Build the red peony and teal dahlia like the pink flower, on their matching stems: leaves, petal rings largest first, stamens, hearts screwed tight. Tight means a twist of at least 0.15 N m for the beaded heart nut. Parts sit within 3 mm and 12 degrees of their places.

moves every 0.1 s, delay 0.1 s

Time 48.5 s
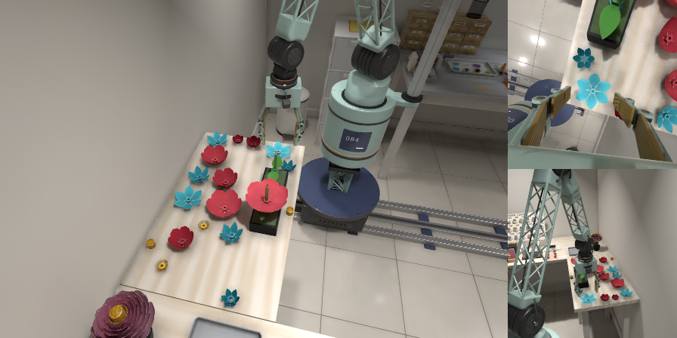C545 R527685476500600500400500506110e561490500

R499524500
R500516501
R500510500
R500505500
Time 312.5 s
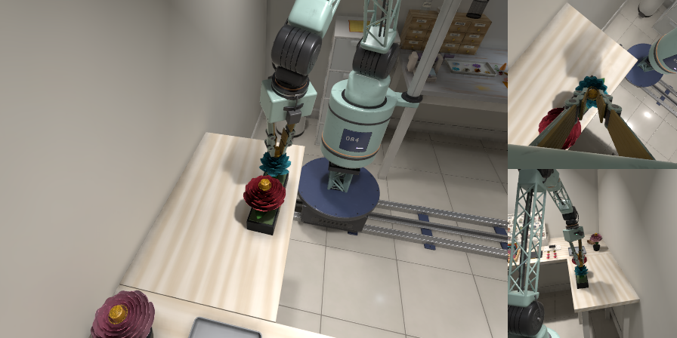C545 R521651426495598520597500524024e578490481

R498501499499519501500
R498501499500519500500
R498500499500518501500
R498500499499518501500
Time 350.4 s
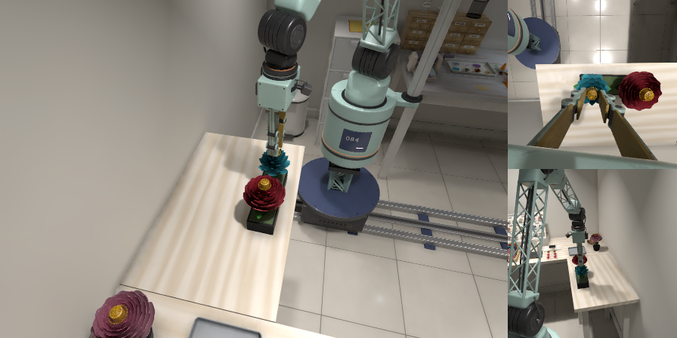C545 R519650429500600500478500402035e578486493

R500500500500460500500
R500500500500460500500
R500500500500466500500
R500500500500474500500
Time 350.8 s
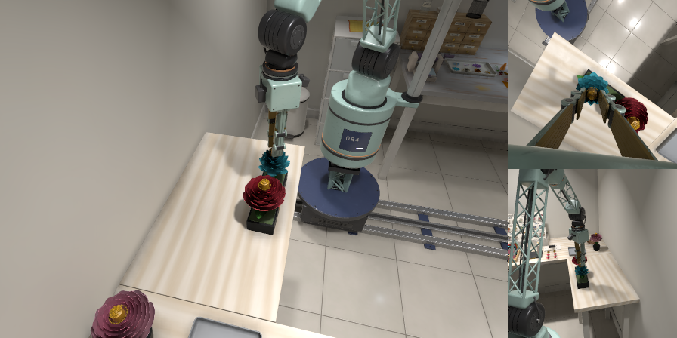C545 R519650429499600500538500407035e578486493

R500500500500486500500
hold
R500500500499500500500
hold
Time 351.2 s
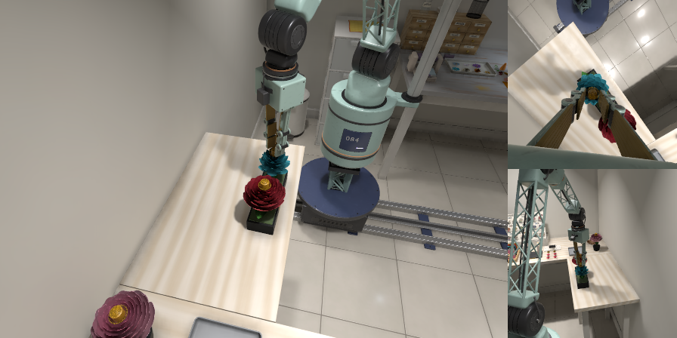C545 R519650429499600500554500416035e578486493

R500500501500500500500
R500500500500500500485
hold
hold
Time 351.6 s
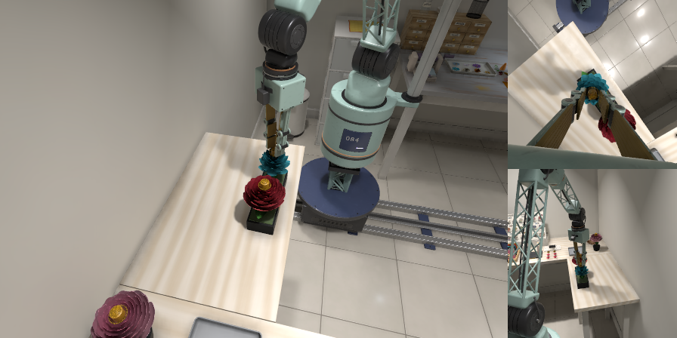C545 R519650429499600499554500416035e578485494

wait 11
R500501500
hold
hold
R500501500500517500500
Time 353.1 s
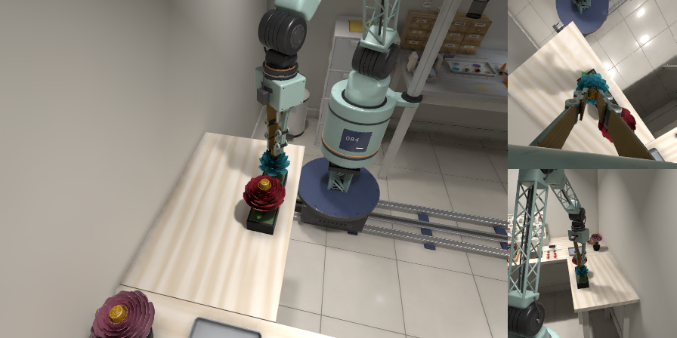C545 R519650429499600499554500416023e578485494

R501501500500533500500
R501501500500539500500
R501501500500540500500
R501501500500540499500
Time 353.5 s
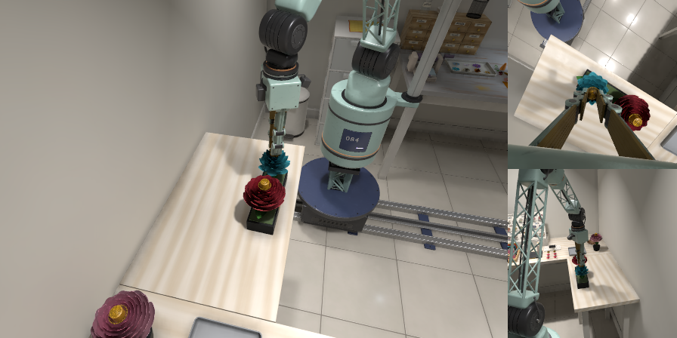C545 R519650429499600500502500400023e578485494

R501501500500540499500
R501501500500540500500
R500501499500538500500
R500501499500524500500
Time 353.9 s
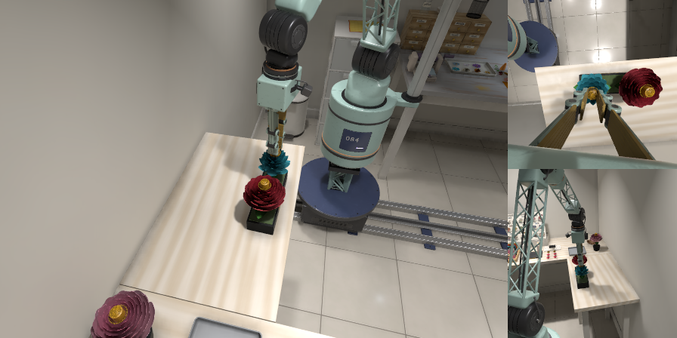C545 R519650430499600501445500416024e578485493

hold
hold
hold
R500501499499517500500
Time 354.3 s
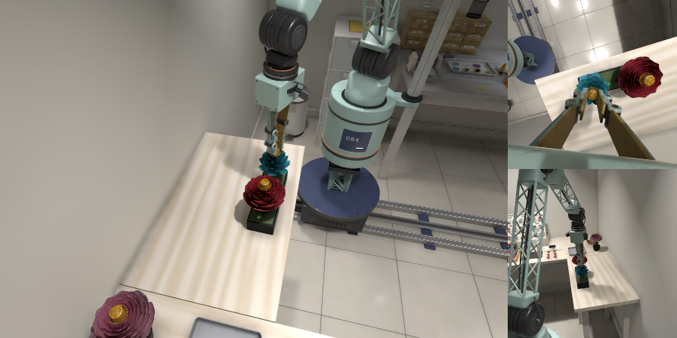C545 R519650430499600501439500421024e578485493

R500501499499534500500
R500501499500540500500
R500501499500540500500
R500501499499539500500
